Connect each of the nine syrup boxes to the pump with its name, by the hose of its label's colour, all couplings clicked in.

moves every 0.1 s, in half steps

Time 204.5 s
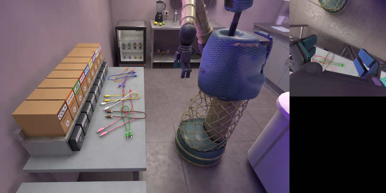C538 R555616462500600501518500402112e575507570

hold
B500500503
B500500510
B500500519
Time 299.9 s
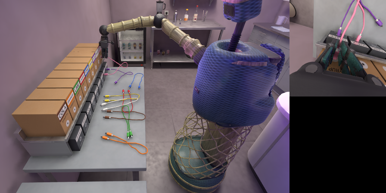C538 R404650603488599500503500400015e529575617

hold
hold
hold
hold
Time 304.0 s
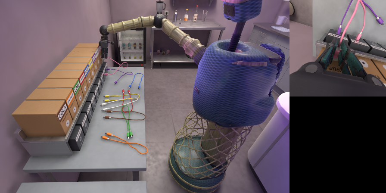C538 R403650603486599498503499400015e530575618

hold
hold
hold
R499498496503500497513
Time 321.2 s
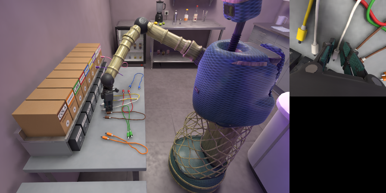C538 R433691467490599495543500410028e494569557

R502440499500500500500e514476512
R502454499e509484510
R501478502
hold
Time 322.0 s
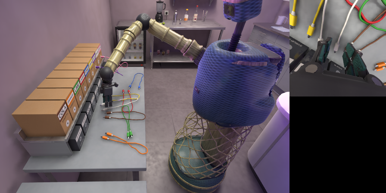C538 R433681467490599495543500410044e496565559

hold
hold
R501500496
hold
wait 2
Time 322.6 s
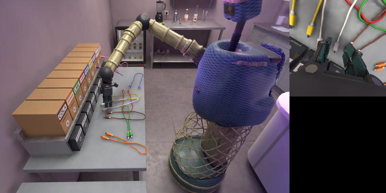C538 R433681467490599495543500410044e496565559

R501516502500500500479
R499534503
R498544501500502500500
R500542500e490522495
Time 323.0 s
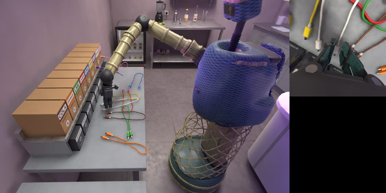C538 R433687467490599495542500409023e494567557

R502532499e491520497
R501522502e495512497
R500512500e497506497
R501506497500500500476e497504499
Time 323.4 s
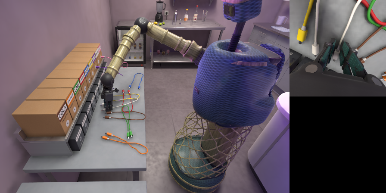C538 R433693467490599495542500409023e493571557

hold
hold
hold
hold
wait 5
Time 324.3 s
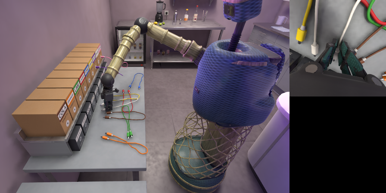C538 R433693467490599495542500409015e493571557

R503464501
R506428505500498500500e521464521
R521400512500496500500e533452538
R536392522500492500500e543446549
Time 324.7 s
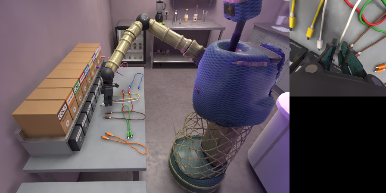C538 R435679469490599495543500410015e497564561

R546390532500490500500e552446559
R553394536502490499500e556450564
R556396539501490497500e556456564
R555396541501490497500e559460565
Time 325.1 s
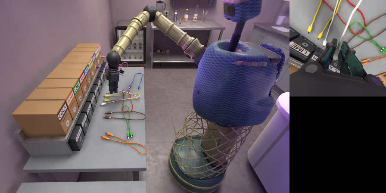C538 R446656476489599494550500413015e510552575

R551396542501490497500e560466565
R545392542501490497500e561470560
R537390543501490497500e557474555
R528388543502490499500e556478551
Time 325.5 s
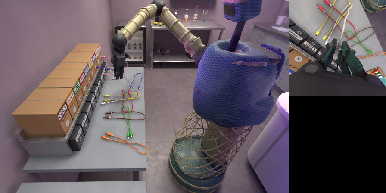C538 R456632486490599493556500417015e524546589

R520386542500490500500e552482544
R513384542501488497500e546484538
R508384544501488497500e541486529
R501384542502490499500e536484522
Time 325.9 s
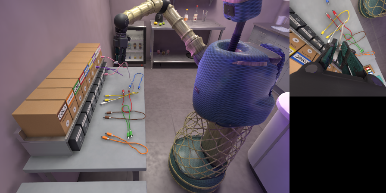C538 R459607495491599492563500422015e534542598

R499382542505490496500e528480508
R496382541508490491500e519476494
R494384540511490488500e512472479
R492386540513490488500e507468470
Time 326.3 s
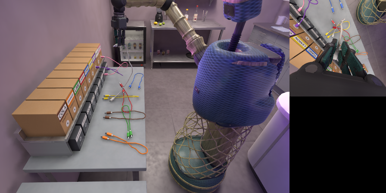C538 R459581505496600496569499427015e539538598

R494392540512492490500e507470470
R494400535508492493500e507472475
R496418528505494496500e506478479
R496438520506496498500e505482482
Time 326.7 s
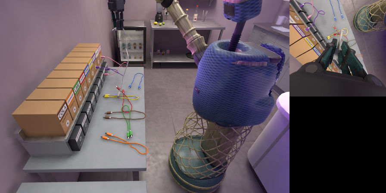C538 R457561512501600500573499431015e541532593

R497466509504498499500
hold
hold
R500500500
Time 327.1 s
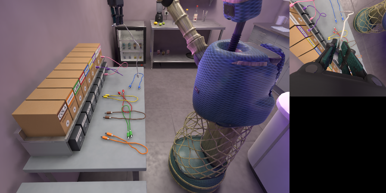C538 R457556514502600502573500432015e541531592

hold
hold
hold
hold
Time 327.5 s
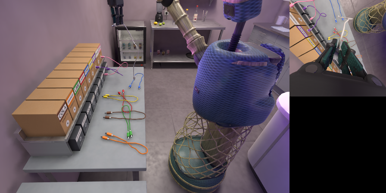C538 R457555514502600502573500432015e541531592

hold
hold
hold
hold
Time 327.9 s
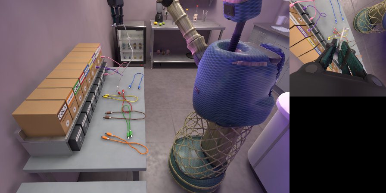C538 R457556514502600502573500432015e541531592

hold
hold
hold
hold
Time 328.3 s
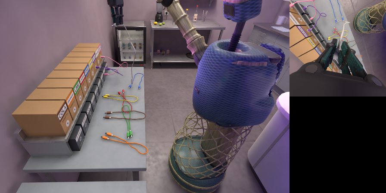C538 R457556514502600502573500432015e541531592

hold
hold
hold
hold
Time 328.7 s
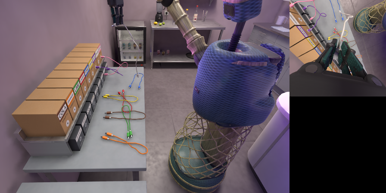C538 R457556514502600502573500432015e541531592

hold
hold
hold
R465498509
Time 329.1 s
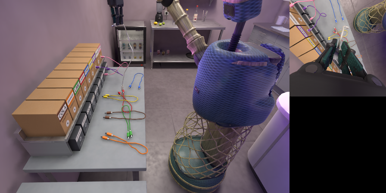C538 R457556514502600502573500432015e541531592

R426498519500504500500
R397504526498510501500e454512462
R386510532499514503500e447518460
R389528533499518504500e448522462
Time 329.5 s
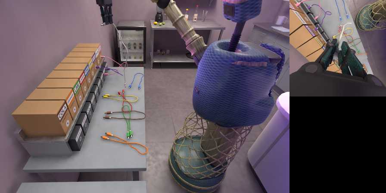C538 R440556519503600501570499429015e531533584

R403552526500520506500e455526477
R438586517500520506500e473532508
R476612510499520504500e493534536
R508622506497520505500e509534554
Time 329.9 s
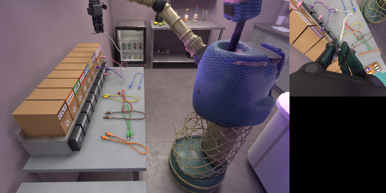C538 R422574524500600500557500418015e525540584

R527620504497520505500e518532564
R541616504497520503500e523530566
R550614505497522503500e527530565
R554612506497522503500e528532562
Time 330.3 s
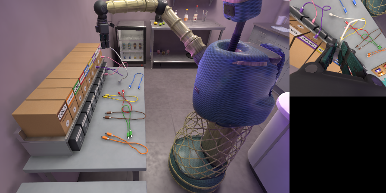C538 R430601525496600499543501410015e530546597

R553612508497522503500e526532555
R539616511497522503500e516534545
R519618508499520503500e501534529
R489618504499520503500e479532507
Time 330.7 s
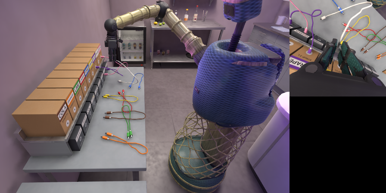C538 R438626528493600498528500404015e533554607

R464618499499520503500e463532489
R457616497499520504500e459532482
R463618497500520506500e458532480
R469616495500518506500e458534480
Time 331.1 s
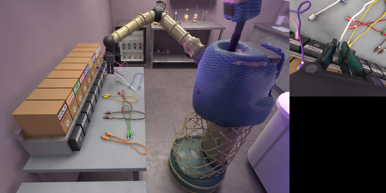C538 R431653527491600499513500401015e524561603

R473614494499516504500e459534477
R477602493499512504500e463532476
R481584492499508504500e466530477
R486562494e474524483
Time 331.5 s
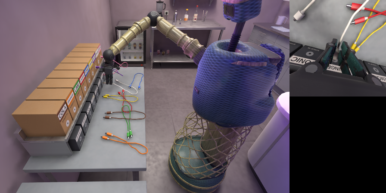C538 R425676526489599500503500400015e515568598

R490542495e482518489
R495522497
R499504498500500500500
R502498499
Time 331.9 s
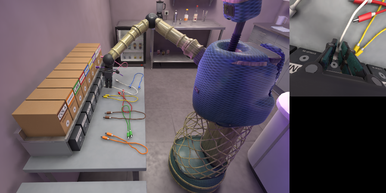C538 R424682526488599500503500400015e512570597

hold
R497500499
R487500492
R479500486
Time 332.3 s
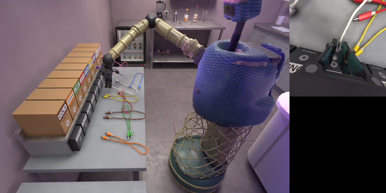C538 R423682525488599500503500400015e512571595

R481498492
R491498497
R496498501
R496500499
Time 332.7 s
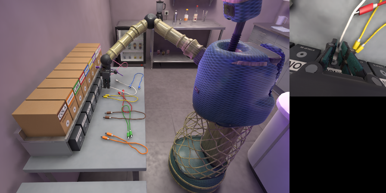C538 R420682524488599500503500400015e510571593

R492500496
R491498497
R491498499
R494498500
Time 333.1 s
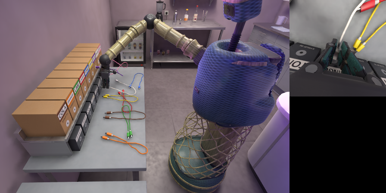C538 R418682524489599500503500400015e509571592

R496498499
R496498499
hold
hold
R491498499
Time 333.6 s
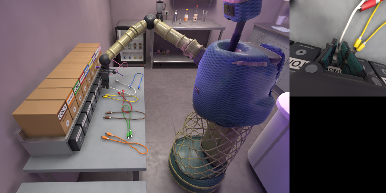C538 R418682524489599500503500400015e509571592

R485498499
R480498498
R479498500e492510496
R477498499
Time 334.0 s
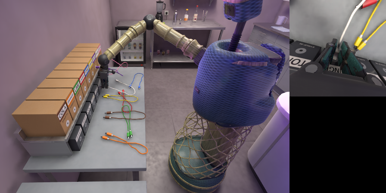C538 R416682524490599500503500400015e507573591

R477500499
R481498500
R483498499
R492498501
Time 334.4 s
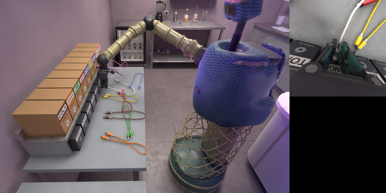C538 R415682524491600500503500400015e507573590

R501498502
R503498501
R502498499
R502498499
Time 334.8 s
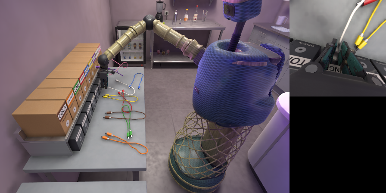C538 R415682524488599500503500400015e508572591

R503498501
R503498501500500500513
hold
hold
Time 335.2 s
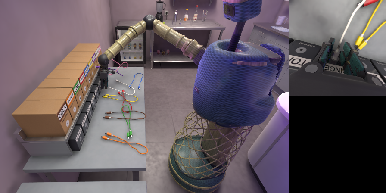C538 R415682524489599499503500400028e508572591

hold
R499498498
R499498496
hold
